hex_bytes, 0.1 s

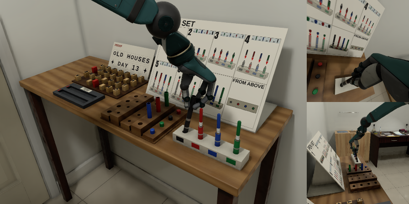R 83 341 593, -19 98 -1, 97 19 12, 3, tips 17 33 125, 24 51 125, 6 52 123. Camera 1257, -3 48 87, 100 7 0

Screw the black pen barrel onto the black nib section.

7FF800800800800800FFF800800800800800800800800800
